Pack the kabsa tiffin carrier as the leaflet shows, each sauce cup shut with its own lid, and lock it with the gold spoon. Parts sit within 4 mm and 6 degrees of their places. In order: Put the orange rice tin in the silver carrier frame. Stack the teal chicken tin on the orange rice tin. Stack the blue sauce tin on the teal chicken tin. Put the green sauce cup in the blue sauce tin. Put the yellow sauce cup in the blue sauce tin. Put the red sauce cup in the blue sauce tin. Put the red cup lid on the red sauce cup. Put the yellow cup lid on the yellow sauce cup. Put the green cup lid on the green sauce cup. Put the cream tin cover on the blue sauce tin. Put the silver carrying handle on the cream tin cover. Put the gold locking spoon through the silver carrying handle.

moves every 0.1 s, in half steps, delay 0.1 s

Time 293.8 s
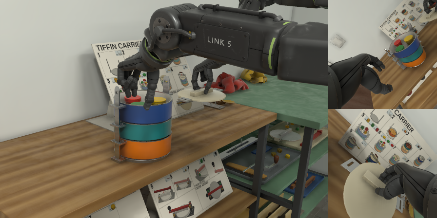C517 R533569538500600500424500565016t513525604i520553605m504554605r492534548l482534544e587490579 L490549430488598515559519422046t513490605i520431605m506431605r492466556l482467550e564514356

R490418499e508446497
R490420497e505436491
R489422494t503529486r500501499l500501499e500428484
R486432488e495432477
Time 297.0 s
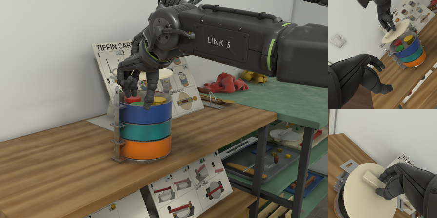C517 R489543485499600501424499565016t512525604i519553605m505553605r492536547l482535543e557478524 L490549430488598515559519422046t513490605i520431605m506431605r492466556l482467550e564514356

hold
hold
R504498503
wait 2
R504498503
R504500503
R504504503
R504508501t506530486m500486493
R504510501500502502500e494518499
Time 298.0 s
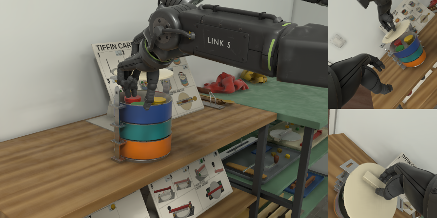C517 R489543485499600501424499565016t512525604i519553605m505553605r492536547l482535543e557478524 L490549430488598515559519422046t513490605i520431605m506431605r492466556l482467550e564514356

R502510500
R502508500
R504508501500502502500
R504506501
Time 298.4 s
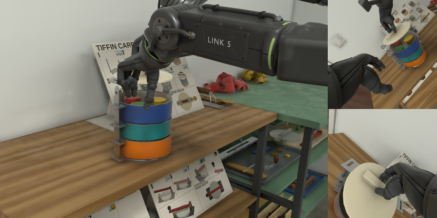C517 R489545485498600501425498566016t514525604i519553605m506553604r492536547l482535543e557480524 L490549430488598515559519422046t513490605i520431605m506431605r492466556l482467550e564514356

R506506501500502502500
R504506501500502500500
hold
hold
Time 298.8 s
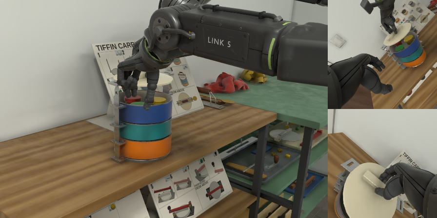C517 R489547485497600501426497567016t514525604i519553605m506553604r492536547l482535543e557481524 L490549430488598515559519422046t513490605i520431605m506431605r492466556l482467550e564514356

R504498503
Rt503530487m499487494
R504498503
hold
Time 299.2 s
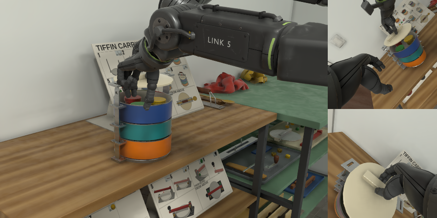C517 R489547485498600501426498567016t514525604i519553605m506553604r492536547l482535543e557481524 L490549430488598515559519422046t513490605i520431605m506431605r492466556l482467550e564514356

hold
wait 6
R506498503
R505498505498498502500
hold
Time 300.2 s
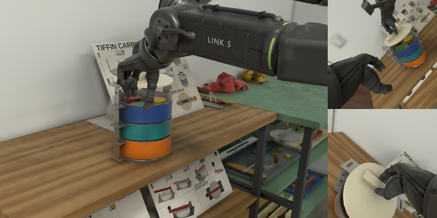C517 R489547485498600501426498567016t513524604i519553605m506553604r492536547l482535543e556481524 L490549430488598515559519422046t513490605i520431605m506431605r492466556l482467550e564514356

R504500503496496499500e502492500
R504500503
R504502503498498500500
R504502503
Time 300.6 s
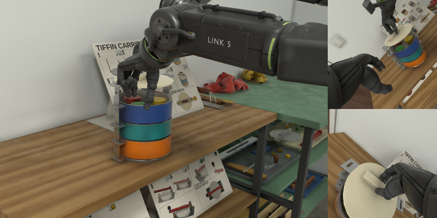C517 R489548485498600499425499566016t513524604i519553605m506553604r492536547l482535543e557480524 L490549430488598515559519422046t513490605i520431605m506431605r492466556l482467550e564514356

R504502503
R503502505
R504504503
R504504503
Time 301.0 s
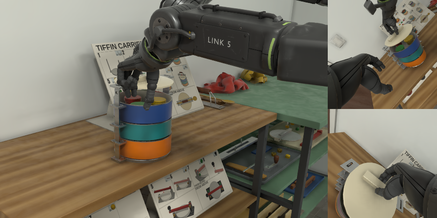C517 R489549485497600499425499566016t513524604i519553605m506553604r492536547l482535543e557480525 L490549430488598515559519422046t513490605i520431605m506431605r492466556l482467550e564514356

R504506503
R504504503
R504504503
R504504503
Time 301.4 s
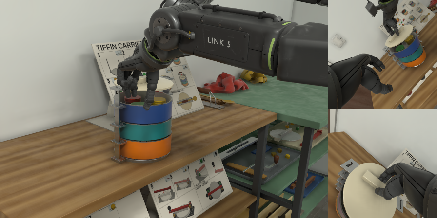C517 R489550485497600499425499566016t513524604i520553605m506553604r492536547l482535543e557481525 L490549429488598515559519422046t513490605i520431605m506431605r492466556l482467550e564514356

R504506503
R504508503
R504508503
R504506501
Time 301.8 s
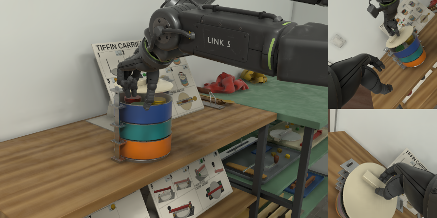C517 R489551485497600499425499566016t513524604i520553605m506553604r492536547l482535543e556482524 L490549429488598515559519422046t513490605i520431605m506431605r492466556l482467550e564514356

R504504501
R502504500
R502506500
R502506500
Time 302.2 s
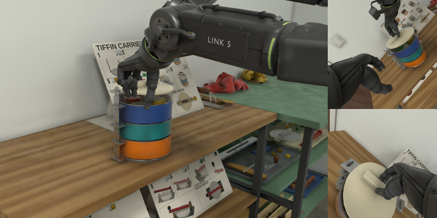C517 R489553485497600499425499566016t513524604i520553605m506553605r492536547l482535543e556483524 L490549430488598515559519422046t513490605i520431605m506431605r492466556l482467550e564514356

R504504501
R504502503
hold
hold
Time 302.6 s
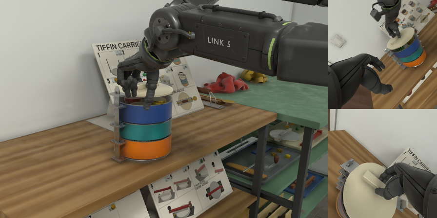C517 R489554485497600499425499566016t513524604i519553605m506553605r492536547l482535543e556483524 L490549430488598515559519422046t513490605i520431605m506431605r492466556l482467550e564514356

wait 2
R504498501
R504502501
R504504501e498518502
R502506502
R502508502
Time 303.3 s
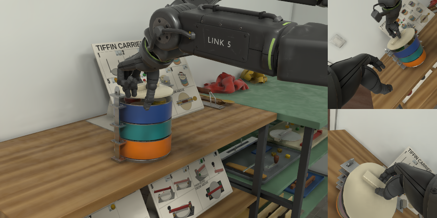C517 R489555485497600499425499566016t513524604i519553605m506553605r492536547l482535543e556484524 L490549429488598515559519422046t513490605i520431605m506431605r492466556l482467550e564514356

R501506504
R504506503
R504506503
R504510501e496520497
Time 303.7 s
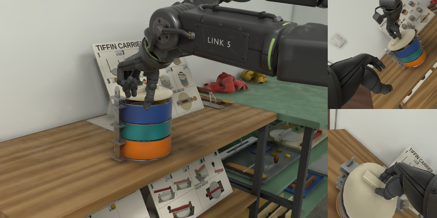C517 R489556485497600499425499566016t513524604i519553605m506553605r492536547l482535543e556486525 L490549430488598515559519422046t513490605i520431605m506431605r492466556l482467550e564514356

R504512501
R504512501
R504510503
R504506503
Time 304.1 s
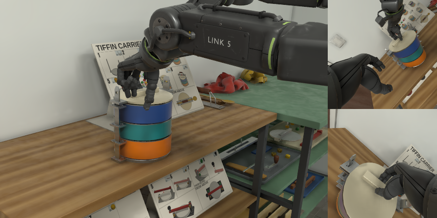C517 R489559485497600499425499566016t513524604i519553605m506553604r492536547l482535543e556489525 L490549430488598515559519422046t513490605i520431605m506431605r492466556l482467550e564513356

R504502503
R502502502
R502502502
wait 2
Rt502516495i499491498m499493498
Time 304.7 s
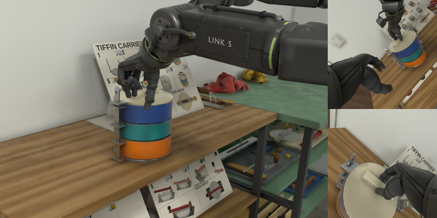C517 R489559485497600499425499566017t513524604i520553606m505553605r492536547l482535543e556489525 L490549429488598515559519422046t513490605i520431605m506431605r492466556l482467550e564513356

Rt500501500i500499500m500499500
Rt500499500i500501500m500501500
Rt500499500i500502500m500502500
Rt500499500i500502500m500502500
Rt500498500i500503500m500503500
Rt500491500i500510500m500508500r500500501l500499503
Rt500490500i500511499r500498505
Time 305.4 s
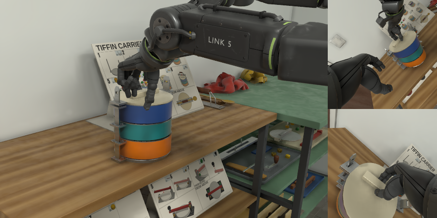C517 R489559485497600499425499566021t513522604i520555606m506556605r492536547l482535543e556489525 L490549430488598515559519422046t513490605i520431605m506431605r492466556l482467550e564513356

Rt500490500i500510499r500499504l501498505
Rt500492500i500504499
Ri500499500r500500502l500500502
R504502501502500500500l500500501
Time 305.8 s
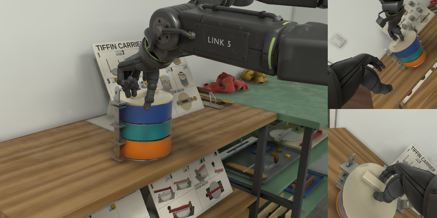C517 R489559485497600499425499566039t513513604i520566605m506563605r492535552l482533548e556489525 L490549430488598515559519422046t513490605i520431605m506431605r492466556l482467550e564513356

Rt500505500i500499500m500499500r500499503l500500502
Rt500514499i500497500m500495499r500500501l501500500
Rt501521496i500493499m499492498r500500498l500500498
R504502503500500500500t501520496i499492499m499492498l501500498
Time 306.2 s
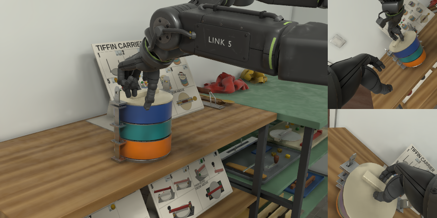C517 R489559485497600499425499566031t513518604i520563605m505560604r492534554l482533549e556489524 L490549429488598515559519422046t513490605i520431605m506431605r492466556l482467550e564513356

Rt499492501i500502500m500505501r500500502l500500502
Rt499487502i501505501m501508502
Rt499485502i501505501m501508502
Rt499487502m500504501
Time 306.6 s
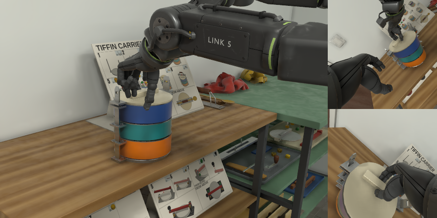C517 R489559485497600499425499566031t513519604i520563605m505562605r492534555l482533550e556489525 L490549430488598515559519422046t513490605i520431605m506431605r492466556l482467550e564513356

Rt500490501
R502498498
R504492499t500495500m500499500
R504482501
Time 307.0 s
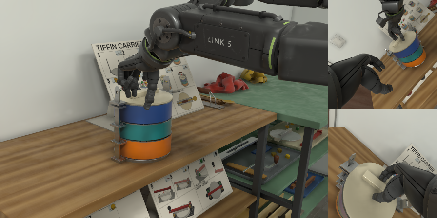C517 R489559485498600499425499566041t513511605i520564605m505565605r492534555l482533550e556489525 L490549430488598515559519422046t513490605i520431605m506431605r492466556l482467550e564513356

R504468503500500498500t500503500
R501456504t500506500e503470496
R501448504t500506500
R503442506500500498500e507452493
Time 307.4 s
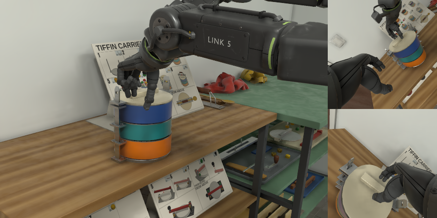C517 R489554485498600499425499566039t513512605i520564605m505564605r492534555l482533550e556487525 L490549430488598515559519422046t513490605i520431605m506431605r492466556l482467550e564513356

R508442513503498496500e512444502
R518450527502492498500e515440520
R530462543502486500500
R544480559500480500500
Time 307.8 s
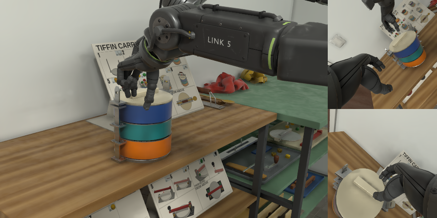C517 R491545487499600500423499564037t513514605i520564605m505564605r492534555l482533550e557477526 L490549429488598515559519422046t513490605i520431605m506431605r492466556l482467550e564513356

R551490570500478500500e529466583
R554496572502478500500
R555496570502478502500
R553496568502478502500
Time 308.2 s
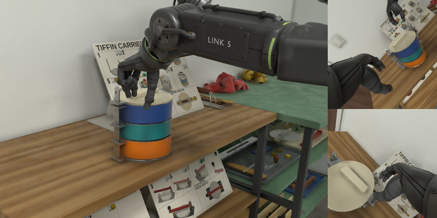C517 R499543498498600501416498554037t513514605i520564605m505564605r492534555l482533550e562470539 L490549430488598515559519422046t513490605i520431605m506431605r492466556l482467550e564514356

R551496570500478500500
R548498571500478500500
R546498573502478500500
R548498575502476502500
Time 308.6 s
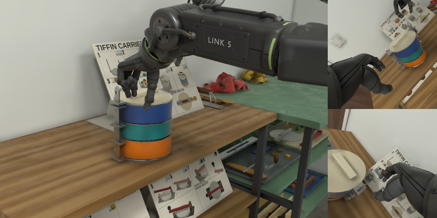C517 R507543510497600501409497542037t513514605i520564605m505564605r492534555l482533550e570468554 L490549430488598515559519422046t513490605i520431605m506431605r492466556l482467550e564514356

R548500577502474502500
R548502577502472502500e573530595
R546506577502472502500e578544594
R544506577502472502500
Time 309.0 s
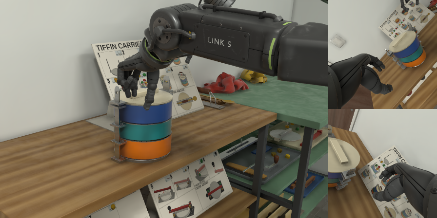C517 R513543521495600501405495530037t513514605i520564605m505564605r492534555l482533550e581469569 L490549430488598515559519422046t513490605i520431605m506431605r492466556l482467550e564514356

R542506577501472504500e590552581
R542508577499472504500
R542510577499472504500e598554564
R542512577501472504500e599552554
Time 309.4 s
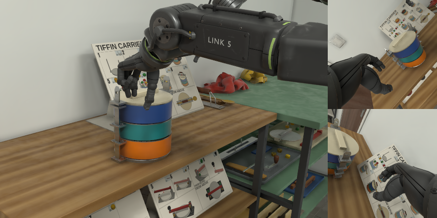C517 R521544535493600501401493512037t513514605i520564605m505564605r492534555l482533550e596477583 L490549430488598515559519422046t513490605i520431605m506431605r492466556l482467550e564514356

R544512575501472504500
R542512575502472502500
R542510575502472502500e593544527
R538510574501472504500
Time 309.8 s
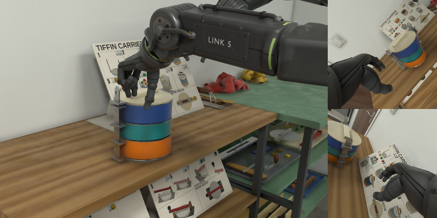C517 R527546547491600500400491497037t513514605i520564605m505564605r492534555l482533550e613485591 L490549430488598515559519422046t513490605i520431605m506431605r492466556l482467550e564514356

R538510574501472504500
R538510574501472504500
R540510574501472504500
R540512576501472504500
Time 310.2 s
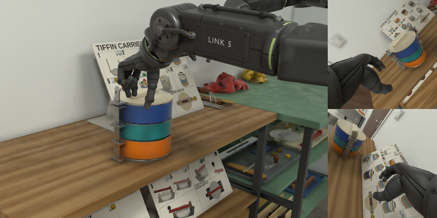C517 R534548561488599499403488479037t513514605i520564605m505564605r492534555l482533550e628492594 L490549430488598515559519422046t513490605i520431605m506431605r492466556l482467550e564514356

R537512578501472504500
R535514578501472504500
R532516577502470502500
R530520575502470502500
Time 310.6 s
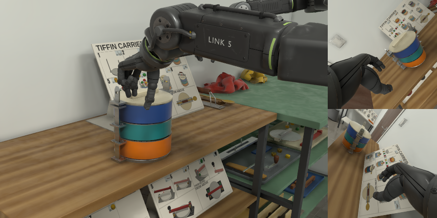C517 R540550572486599497407486465037t513514605i520564605m505564605r492534555l482533550e639496594 L490549430488598515559519422046t513490605i520431605m506431605r492466556l482467550e564514356

R526522574502470502500
R524524574501472504500
R522528574499472504500
R520532574500472502500
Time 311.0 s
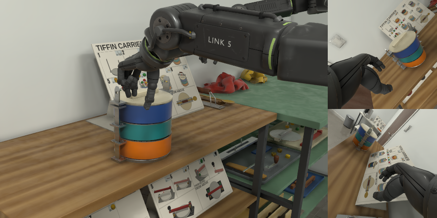C517 R545555586485599495416485448037t513514605i520564605m505564605r492534555l482533550e641497594 L490549430488598515559519422046t513490605i520431605m506431605r492466556l482467550e564514356

R518536573500470502500
R514538575502470502500
R510540572501470504500
R503542565501472504500e428516498 Le497500504
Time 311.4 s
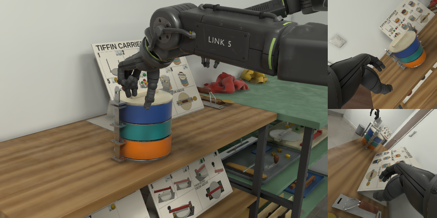C517 R547561599485599492426484435037t513514605i520564605m505564605r492534555l482533550e635497594 L490549430488598515559519422046t513490605i520431605m506431605r492466556l482467550e564514356

R498546554501476504500
R493550537502484502500
R488550525e443538490
R484548512
